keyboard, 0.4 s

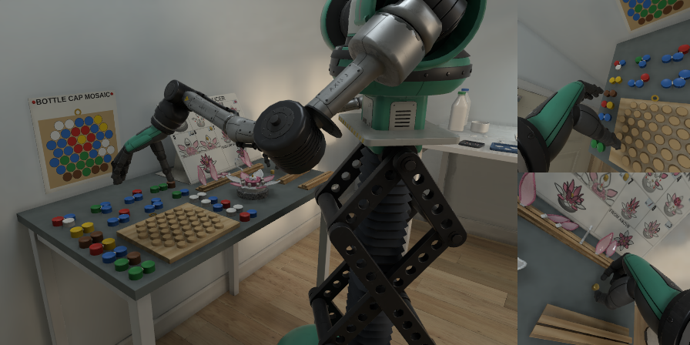R 56 441 1380, -1 100 0, -76 -1 65, 13, tips 15 27 124, 16 67 125, 7 43 74, -10 40 66, -22 39 59. L -270 310 868, 0 100 0, 100 0 0, 96, tips 15 12 123, 21 -106 124, 4 -106 125, -13 -107 122, -28 -104 102. Base. Camera 476, 0 32 95, 100 -1 0

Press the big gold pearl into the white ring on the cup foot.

R> a1 f17 s1 x1
